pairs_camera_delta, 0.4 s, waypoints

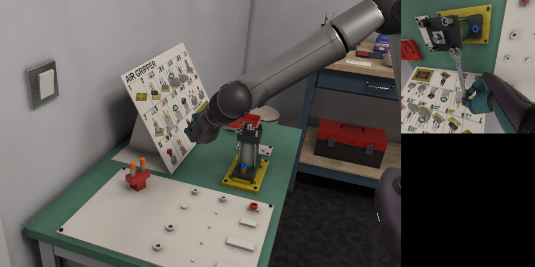R -17 -38 1024, -50 -33 80, 0 92 38, 0, tips 18 42 124, 16 54 125, 6 45 63, -10 43 56, -22 42 51. Base. Camera 588, 6 -89 -46

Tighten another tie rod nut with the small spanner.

position x=+0 y=+23 z=-44 rotation rx=+1.1 ry=-18.9 rz=-9.5 thumb thumb_x=-4 thumb_y=+10 thumb_z=-4 index index_x=+3 index_y=-14 index_z=-6 middle middle_x=+0 middle_y=+0 middle_z=+0 ring ring_x=+0 ring_y=-1 ring_z=+0 little little_x=+0 little_y=+0 little_z=+0 | base forward=+0 left=+0 turn_left=+0.0
